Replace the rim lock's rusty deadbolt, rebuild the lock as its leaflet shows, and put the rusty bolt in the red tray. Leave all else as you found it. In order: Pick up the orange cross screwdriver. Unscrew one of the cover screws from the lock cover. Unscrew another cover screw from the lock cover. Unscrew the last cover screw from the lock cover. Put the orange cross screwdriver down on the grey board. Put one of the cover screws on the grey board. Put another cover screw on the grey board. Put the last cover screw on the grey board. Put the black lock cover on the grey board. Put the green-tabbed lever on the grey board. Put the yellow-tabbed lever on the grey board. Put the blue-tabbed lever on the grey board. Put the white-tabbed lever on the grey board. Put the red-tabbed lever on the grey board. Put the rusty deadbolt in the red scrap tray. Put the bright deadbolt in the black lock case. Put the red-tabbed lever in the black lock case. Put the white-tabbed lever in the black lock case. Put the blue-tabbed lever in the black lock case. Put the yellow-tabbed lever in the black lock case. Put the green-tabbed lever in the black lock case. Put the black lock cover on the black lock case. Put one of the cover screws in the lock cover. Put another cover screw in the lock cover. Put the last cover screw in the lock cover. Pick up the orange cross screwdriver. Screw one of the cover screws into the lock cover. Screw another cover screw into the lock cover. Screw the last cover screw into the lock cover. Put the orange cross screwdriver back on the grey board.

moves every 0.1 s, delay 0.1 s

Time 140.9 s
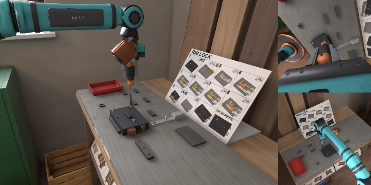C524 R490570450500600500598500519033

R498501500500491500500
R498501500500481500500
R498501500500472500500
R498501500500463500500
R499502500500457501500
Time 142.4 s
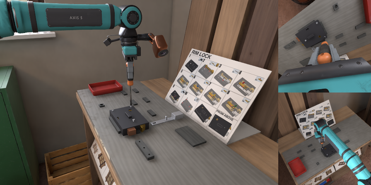C524 R489570450501600500475500597033

R498501499500452501500
R499501499500451502500
R499501498500452502500
R499501498500452502500
R497501498500452501500
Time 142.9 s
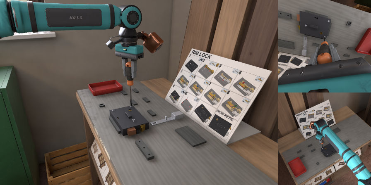C524 R489570450501600500417501555033

R497501499499451501500
R499501499499451502500
R499501499499451502500
R499501499499452502500
R500501500499452502500
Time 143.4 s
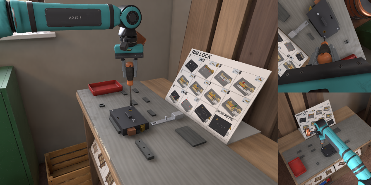C524 R489570449501600501401502485033

R500501499499452502500
R500501499499452502500
R498501499499452501500
R498501500499452501500
R498501499499451501500
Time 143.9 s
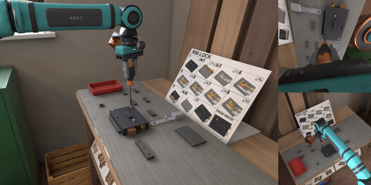C524 R490570449501600501437502423033

R500502500499452502500
R500502500499456502500
R500502501498462502500
R499502499499471501500
R499502499499480501500
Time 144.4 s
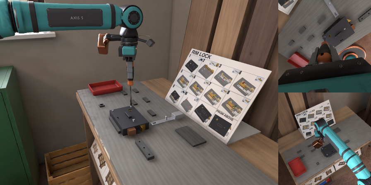C524 R490570450501600500501500400033

R499502499
R499502499499496501500
hold
hold
hold
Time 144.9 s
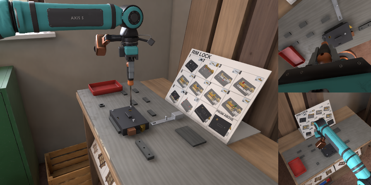C524 R490570450501600500518500402033

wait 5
R499499499
R499497500
R499495500
R498494499
R498494498500505500500
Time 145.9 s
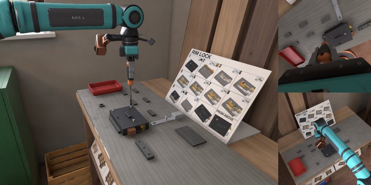C524 R490570450500600500518500402033

R499496498500512500500
R499497499500525500500
R499498499500537500500
R498498499500549500500
R498499500500557500500
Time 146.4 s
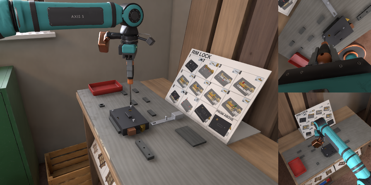C524 R490569450500600499485499401033

R498499498501562500500
R499499498501564500500
R498498499500564499500
R498498500500564499500
R497498500500564499500
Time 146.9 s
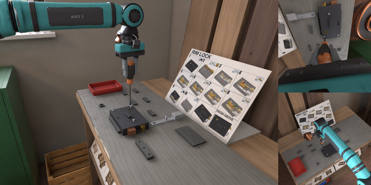C524 R489569449499600500411499455033

R499499500500564500500
R499499500500563500500
R500499500500563500500
R498498500500564499500
R498497499500564499500
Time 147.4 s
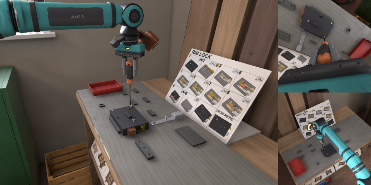C524 R489569450499600500413499549033

R498498500500564499500
R500499500500564500500
R500499502499564500500
R499499502499564500500
R499499502499563500500
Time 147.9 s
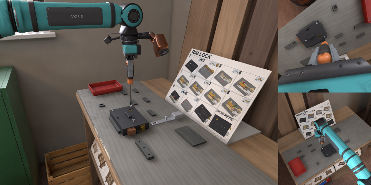C524 R489569450500600501494499600033

R499498500500563500500
R500499500500564500500
R500499499500563500500
R499499499500558500500
R500499499500551501500
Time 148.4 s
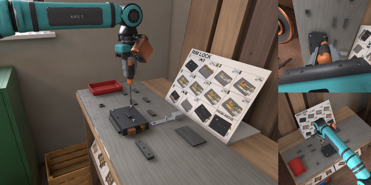C524 R490569450501600500579499561033

R500498499500538501500
R501499500500525501500
R499501500500513500500
R498503500
R497504499
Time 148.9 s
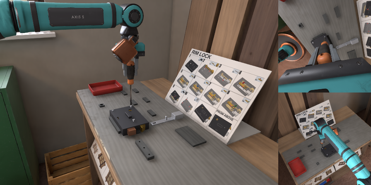C524 R490569450500600500598500519033

R498503499
R499502499500496501500
R499501499500491501500
R499501499500481501500
R499502499500472501500
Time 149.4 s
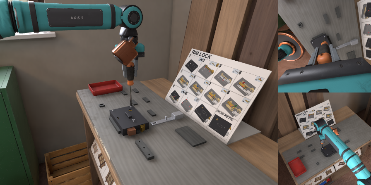C524 R490570450501600500597499525033

R499502500499462501500
R499501500499456501500
R498501499500453500500
R498501499500452500500
R497501499500451500500
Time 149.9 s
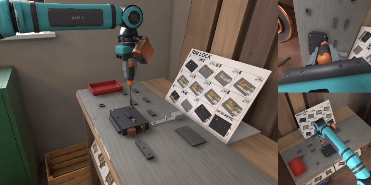C524 R490570450500600500566500576033

R497501499500451500500
R498501499500451501500
R498501499500452501500
R498501498500452501500
R498501498500452501500
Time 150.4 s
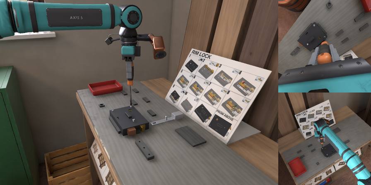C524 R489570450501600500498500600033

R498501499500451501500
R499501498500451501500
R499501498500451501500
R500501498500451502500
R498501499499452501500
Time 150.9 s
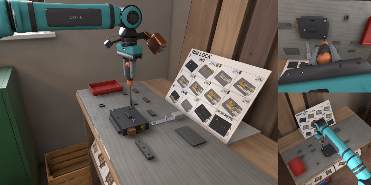C524 R489570450501600501431500572033

R499501499499452501500
R499501499500452501500
R500501499500451502500
R500500500499451502500
R498500500499451501500
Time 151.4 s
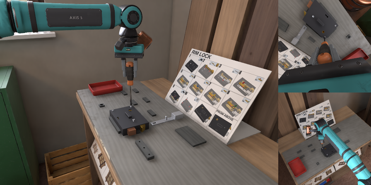C524 R490570450501600500400501507033

R498501498500451501500
R498501498500451501500
R499501498500452502500
R499501499499452502500
R499501499499452502500
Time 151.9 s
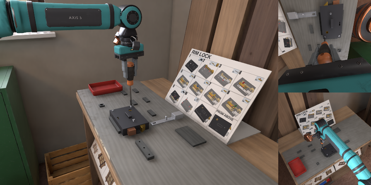C524 R490570449502600501421502438033

R499501499499451502500
R499502501498451502500
R499502500498452502500
R498502500498456501500
R497502499499461501500
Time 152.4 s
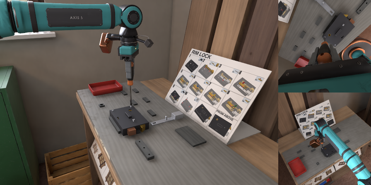C524 R490570450501600500483501401033

R499502499499471502500
R499502499499480502500
hold
R499502499499495501500
hold
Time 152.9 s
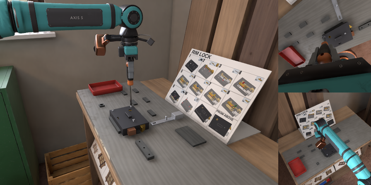C524 R490570450501600501518501402033

hold
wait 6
R499499500
R499497500
R498495500
R499493499500501501500
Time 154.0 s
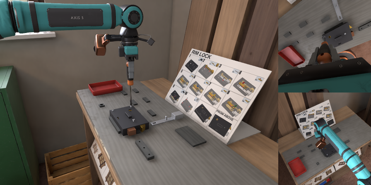C524 R490570450500600500519500402033

R498494499500506500500
R499496499500512500500
R499498499500525500500
R499498498500537500500
R500499499500550500500
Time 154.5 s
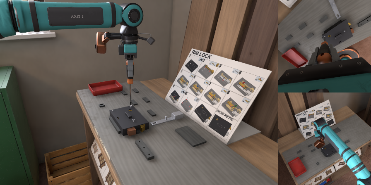C524 R490569450500600500505500400033

R499499499500557500500
R498499498501562500500
R497498498501563499500
R497498499500564499500
R498498499500564500500
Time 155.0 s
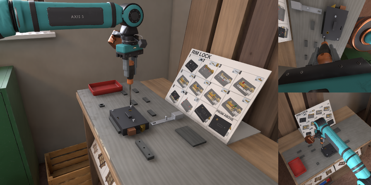C524 R489569449499600500428500431033

R499499500500564500500
R500498500500563500500
R498498500500563499500
R498498500500564499500
R497499499500564499500
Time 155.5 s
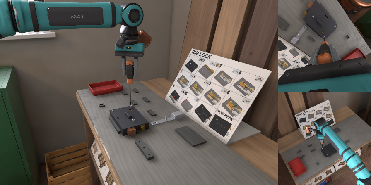C524 R489569450499600500402499522033

R499498500500564500500
R499499500500564500500
R499498501500564500500
R499498502499564500500
R499498502499563500500
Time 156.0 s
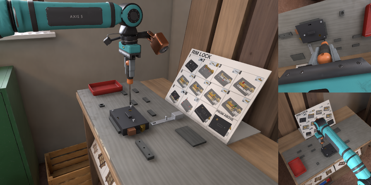C524 R489569450500600501465499594033

R500498502499563500500
R500498500500564500500
R500498500500564500500
R500498500500563500500
R501499500500558501500
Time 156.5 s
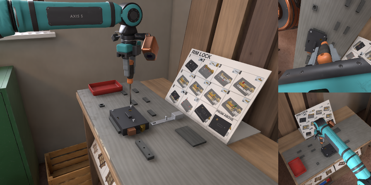C524 R489568450501600500558499581033

R501499499500551501500
R500499499500538501500
R498499499500525500500
R498500499500513500500
R499503499
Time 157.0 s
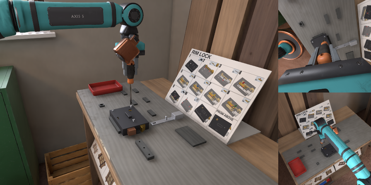C524 R490568450500600500597500524033

R500504499
R500504499
R499502500500496500500
R498502501500491500500
R498501501500481500500
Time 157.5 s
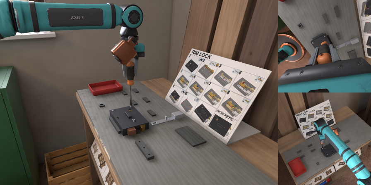C524 R490570450500600500598500520033

R499501501500472501500
R498501500501462501500
R498501500501456501500
R498501500501453501500
R498501500501452501500
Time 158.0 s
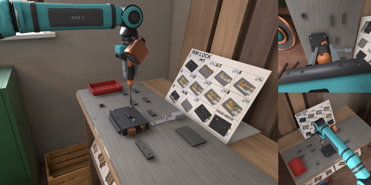C524 R490570450501600499580500560033

R498502500501452501500
R498501500501452501500
R498501499501452501500
R498501499501451501500
R498501499501451501500
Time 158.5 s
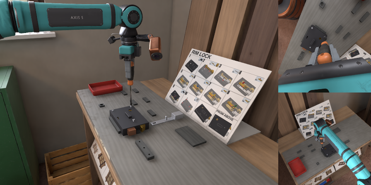C524 R490570450501600500520500598033

R498501500500451501500
R498501500500452501500
R498501500500452501500
R498501498501452501500
R499501498501451502500
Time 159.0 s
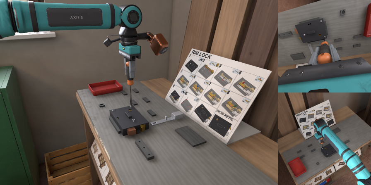C524 R489570450501600499449501586033

R499501498501451502500
R499501499500451502500
R498501498500452501500
R497501498500452501500
R497501498500452501500
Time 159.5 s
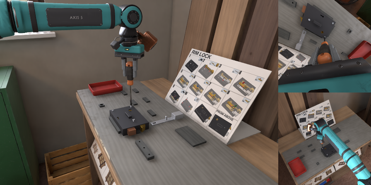C524 R489570450501600500404501529033

R499501500499451502500
R499501499499451502500
R499501500499451502500
R499501500499452502500
R499501500499452502500
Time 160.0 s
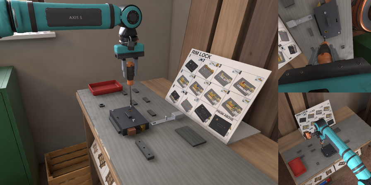C524 R489570450502600501410502457033

R499501500499452502500
R499501498500451502500
R499501500499451502500
R500501500499452502500
R499501500499456501500
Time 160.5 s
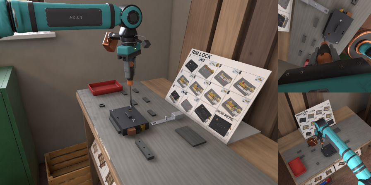C524 R490570450501600501462501407033

R498501501499461501500
R499501501499471501500
R499501500499480501500
hold
R499501499500495501500
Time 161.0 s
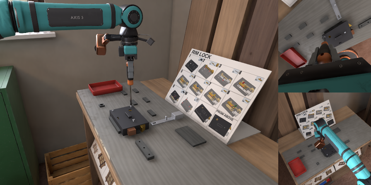C524 R490570450501600500515499401033

hold
hold
R499501499500500501500
hold
hold
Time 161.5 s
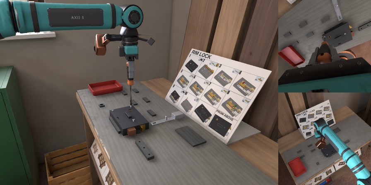C524 R490570450500600500519500402033

hold
hold
hold
R499499499
R498497499
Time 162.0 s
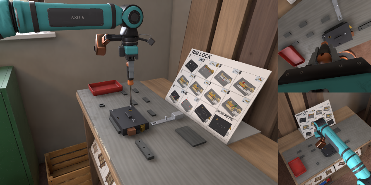C524 R490570450500600500519500402033

R498495499
R497494499500501500500
R498494499500505500500
R499497499500512500500
R499498499500525500500
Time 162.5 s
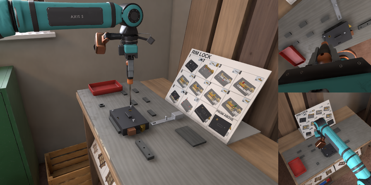C524 R490569450500600500515500401033

R499498499500538500500
R499498499500550500500
R499498499500557500500
R498498498501561500500
R499498498501563500500
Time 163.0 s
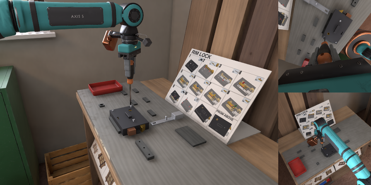C524 R490568450499600499451499413033

R498498500500564499500
R499499500500564500500
R499499500500564500500
R498499500500563499500
R498499499500563499500
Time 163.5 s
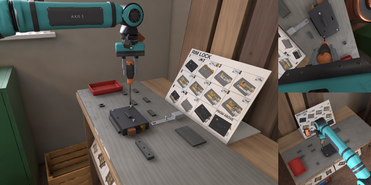C524 R489568450499600500400499493033

R497499500500564499500
R499498500500564500500
R499498500500564500500
R499498500500564500500
R499498499500564500500
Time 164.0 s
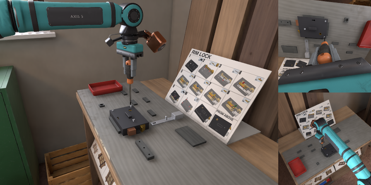C524 R489569450500600501439499579033

R499498501499564500500
R499498501499564500500
R499499501499563500500
R499499500500563500500
R499499500500564500500
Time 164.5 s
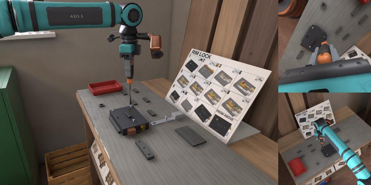C524 R489568450500600500532500595033

R500499500500563500500
R500498500500558500500
R501498500500551501500
R501498500500538501500
R501499500500525501500
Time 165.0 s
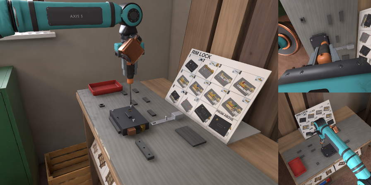C524 R490568450501600500594499535033

R499501500500513500500
R498503499
R498504499
R499503499
R500502500500496501500
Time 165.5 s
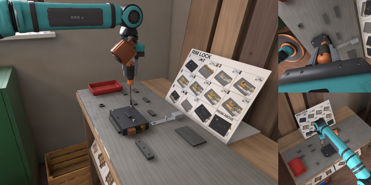C524 R490570450501600500598499519033

R499501500500491501500
R499501500500481501500
R497501500500472500500
R497501500500462500500
R497501500500456500500
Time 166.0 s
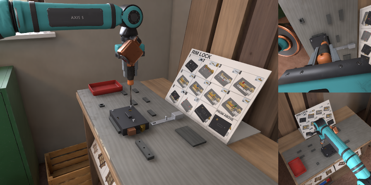C524 R490570450501600500591499543033

R498501500500453501500
R498501499500452501500
R498501500500452501500
R498501498501451501500
R498501499500451501500
